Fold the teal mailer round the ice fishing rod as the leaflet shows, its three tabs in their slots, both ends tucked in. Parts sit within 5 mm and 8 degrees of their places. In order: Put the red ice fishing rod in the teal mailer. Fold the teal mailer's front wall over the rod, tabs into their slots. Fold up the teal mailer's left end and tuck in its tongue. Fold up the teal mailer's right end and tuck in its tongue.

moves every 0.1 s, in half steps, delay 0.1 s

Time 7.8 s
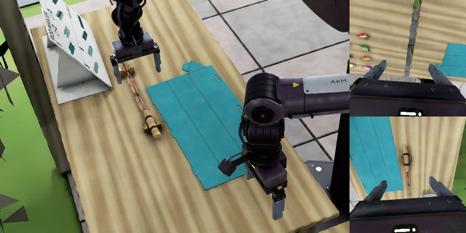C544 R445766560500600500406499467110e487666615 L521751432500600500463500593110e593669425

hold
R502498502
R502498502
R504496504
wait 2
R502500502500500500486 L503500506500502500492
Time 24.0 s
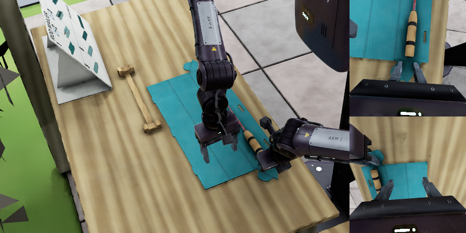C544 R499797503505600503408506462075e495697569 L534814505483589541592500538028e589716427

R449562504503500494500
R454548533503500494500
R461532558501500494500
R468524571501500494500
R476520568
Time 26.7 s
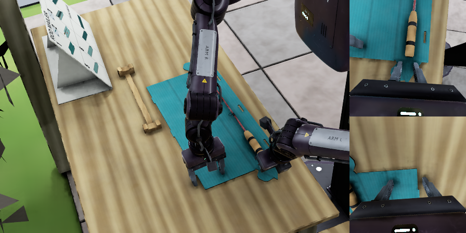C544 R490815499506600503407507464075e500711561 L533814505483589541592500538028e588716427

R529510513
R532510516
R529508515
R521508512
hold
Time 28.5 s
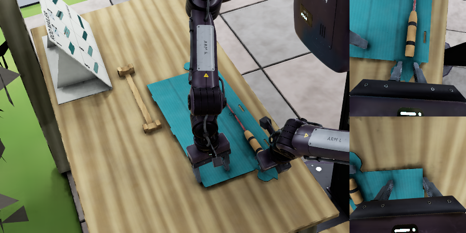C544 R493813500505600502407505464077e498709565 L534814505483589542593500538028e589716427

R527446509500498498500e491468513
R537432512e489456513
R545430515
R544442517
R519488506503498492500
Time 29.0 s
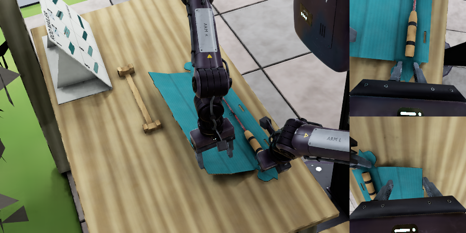C544 R497798502503600501407503464077e495700569 L534814505483589542593500538028e589715427

R490536495503498490500
R460562496503500490500
R445564506
R452552533501500492500
R464536556503500492500
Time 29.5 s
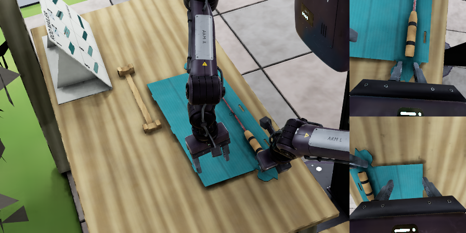C544 R493806502508600504407509464075e497705566 L534814505483589542593500538028e589716427

R470526569503500494500
R477518566500500496500
R485510543e485498527
R496504516500500498500e497496506
hold
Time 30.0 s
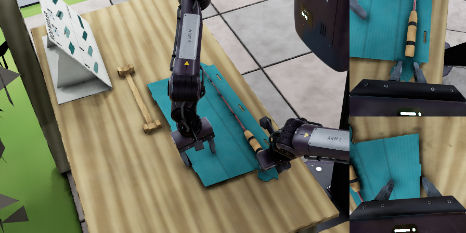C544 R485812517513599505408514464075e492707576 L534814505483589541593500538028e589716427

hold
R505504507
R511504511500500502500
R511488509500500500500
R508466505500500496500
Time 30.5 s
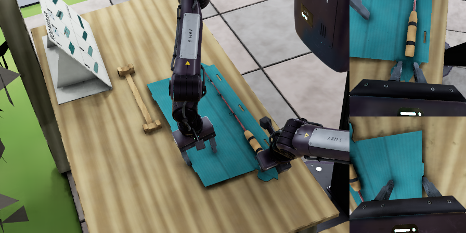C544 R487813518513599505408514464075e491707577 L534814505483589542593500538028e589716427

R515442508503500492500
R525426511505500490500
R538418516506500487500e497444512
R544424519506500485500e501440508
R533454514505500489500
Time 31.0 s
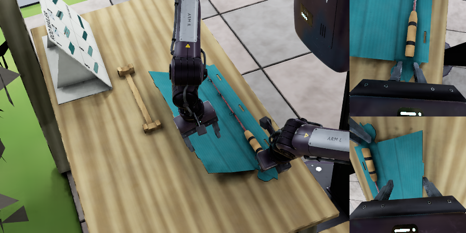C544 R491797519519598507409520464076e490698581 L534814505483589542593500538028e589716427

hold
R508500505
R508502505500498496500
hold
hold
R527482511503500490484e505482494
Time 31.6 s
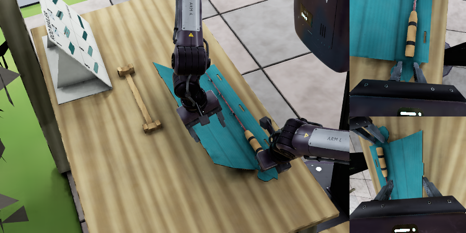C544 R494791521523597509410524464076e490693582 L534814505483589542593500538028e589716427

R544462517506500483464e506468497
R546466519506500481500e506472497
R534478516506500483460e507478493
R525494513505500489460
R517506508502500496460
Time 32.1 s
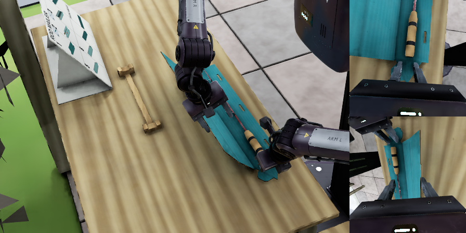C544 R502784524533594513413535466057e491686582 L534814505483589542593500538028e589716427

R508516505500500500460
R500518502498500502472
R498520502
R494516501500498504500
R500514502494498515500
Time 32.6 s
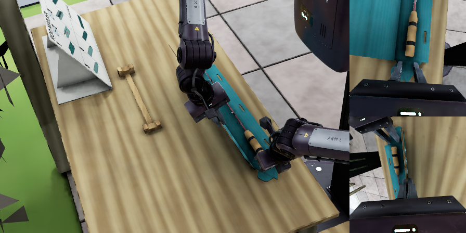C544 R502786524532594513413535466002e491687582 L534814505483589542593500538028e589716427

R508510505489500529500
R511510507486500535500
R511512507486500537500
R510512505486500537500
R508514505486498535500e504488498
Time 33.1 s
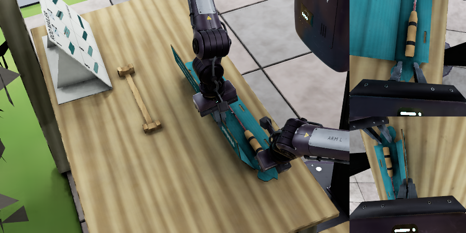C544 R503787524508600503407509464002e490684588 L534814505483589542593500538028e589716427

R506514505486498535500
R506514505486500537500
R506514505486500537500
R504514502488500535500
R502516502488500535500
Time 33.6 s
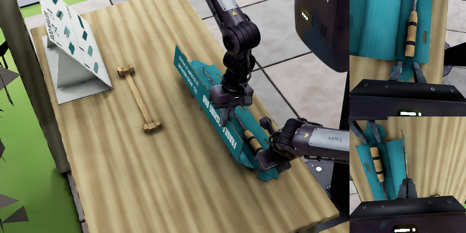C544 R505789525474596490410472465002e491682585 L534814505483589542593500538028e589716427

R502518502488500537500
R500518504488500537500
R500518502488500533525
R494512501496500514500e516510462
R490506499505500494540
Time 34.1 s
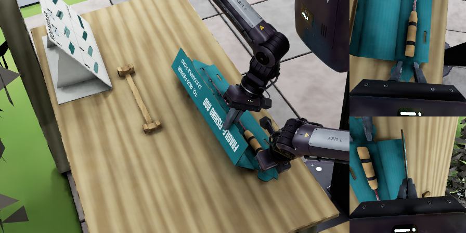C544 R506793525446581479424442470002e497687569 L534814505483589542593500538028e589716427

R492502499508500485540
R496502502506500481532
R492504499506500481500
R488504499508500483500
R488504497508500483500
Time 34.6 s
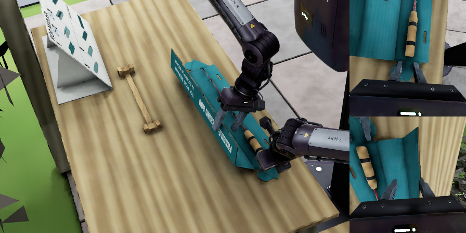C544 R504794525456588483418453468055e494685576 L534814505483589542593500538028e588716427

R488506497506500481500
R486508496506500481500
R484506496506500483500
R486506496506500483500
R484506496506500481500
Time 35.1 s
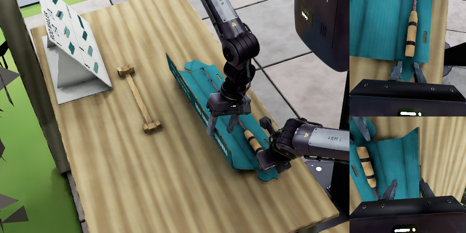C544 R500795523472595489411470465055e491685583 L534814505483589542593500538028e589716427

R483506494508500481500
R479506494508500483500
R477506493506500483500
R479506494506500483500
R486504496e503500490
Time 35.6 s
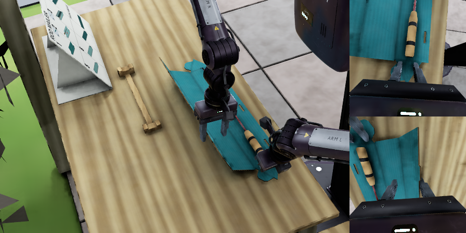C544 R495797521489599496408488463055e490688585 L534814505483589542593500538028e589716427

R494502499
hold
hold
R509496507500502496500
R523492513
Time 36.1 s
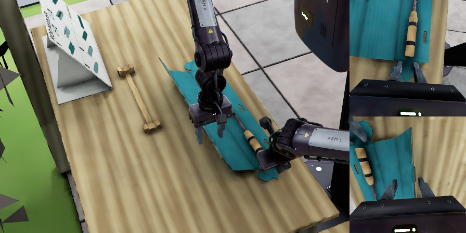C544 R494797520493600498407493463055e490688584 L534814505483589542593500538028e589716427

R536480516500502496500
R546470519
R556472524500500498500
R560480525
R562488525502498496500e502490502
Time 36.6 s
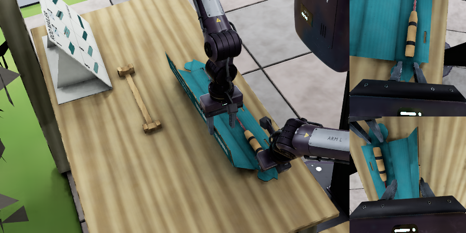C544 R504791525496600498407495464055e490685588 L534814505483589542593500538028e589716427

R562494525503498494500e502494498
R565504527503500494500e501504494
R565514527503500494500
R562526525501500494500
R560536525501500494500
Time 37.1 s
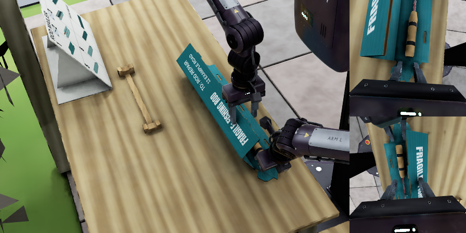C544 R520790531498600499407498464055e490684587 L534814505483589542593500538028e589716427

R556544524
R548548521
R531534513
hold
R500508502
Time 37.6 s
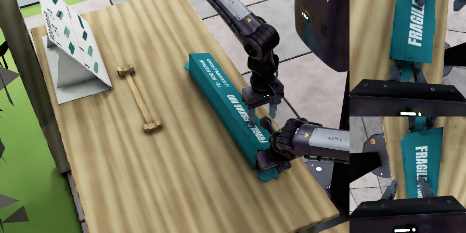C544 R533799536499600499407499464055e490692583 L534814505483589542593500538028e589716427

hold
R500510502
R506518503
R510528505e504514484
R511532505
